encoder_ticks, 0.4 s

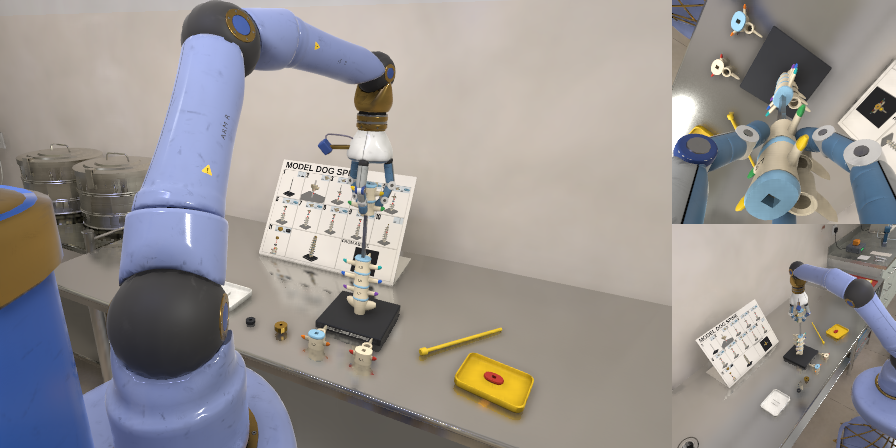R joints -10 35 -50 78 26 80 -24, 529 -181 275, -2 0 -100, 97 -26 -2, 23, tips 0 -21 148, 13 12 147, -17 10 148. Torso joints 530. Base. Camera -270 -190 525, 93 8 -35, 10 -99 4
1929,2443,1479,2933,2340,2961,1775,23,0,-21,148,13,12,147,-17,10,148,530,0,0,2048

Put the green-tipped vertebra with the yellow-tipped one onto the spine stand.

1929,2448,1485,2952,2344,2939,1771,8,0,-16,145,8,8,145,-10,5,145,530,0,0,2048
